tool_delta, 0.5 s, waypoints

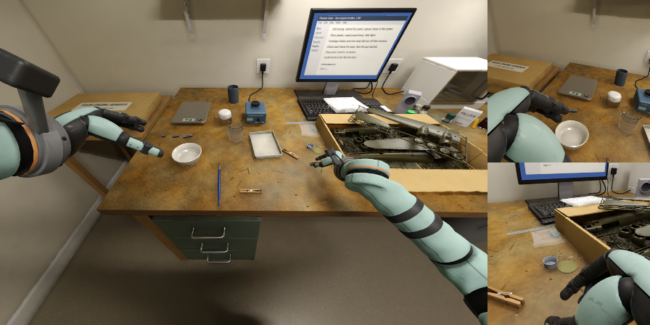R 247 399 389, -49 71 50, 71 0 70, 12, tips 13 21 104, 13 56 105, 5 37 62. L -163 166 221, 59 67 45, 62 -1 -79, 81, tips 13 10 103, 18 -89 104, 3 -89 105. Camera 450, 0 72 69, 100 0 0

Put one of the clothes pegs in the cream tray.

R517506519500500500503t500498500i500502500m500500501 L500500500
